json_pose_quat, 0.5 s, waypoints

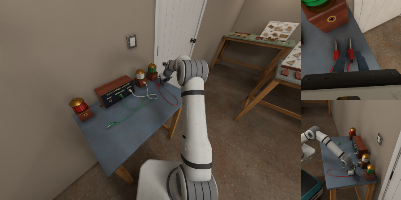R 793 98 27, 39 21 -90, 47 -88 0, 29. Base. Camera 5 156 564, 71 5 -70, 7 -100 0
{"arm": {"position": [0.793, 0.098, 0.027], "rotation": [0.056, -0.945, -0.234, -0.222], "gripper": 0.029}, "base": [0.000, 0.000, 0.000]}

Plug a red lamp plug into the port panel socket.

{"arm": {"position": [0.793, 0.099, 0.015]}}
